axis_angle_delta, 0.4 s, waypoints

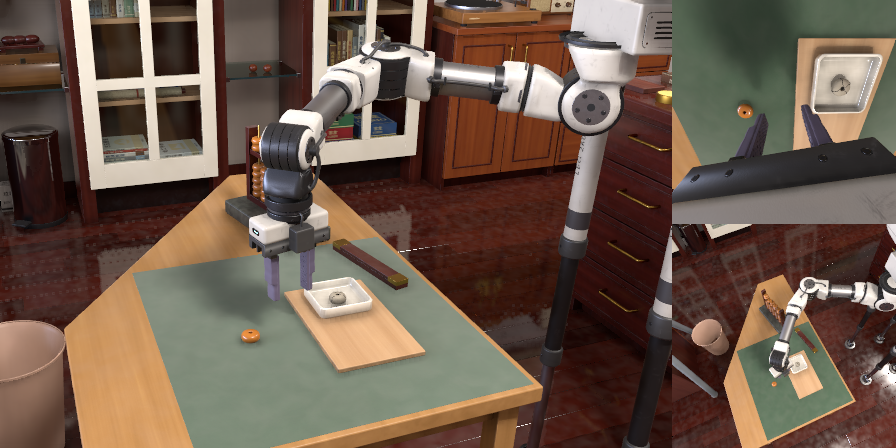R 791 146 71, -2 -1 -100, -93 -37 3, 48. Base. Camera 977 1166 631, -22 -89 -40, -97 23 3

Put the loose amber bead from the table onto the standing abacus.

position: 6.1 3.1 -1.0; rotation: 0.62 -0.55 -0.56 0.8
base: 0.0 0.0 0.0
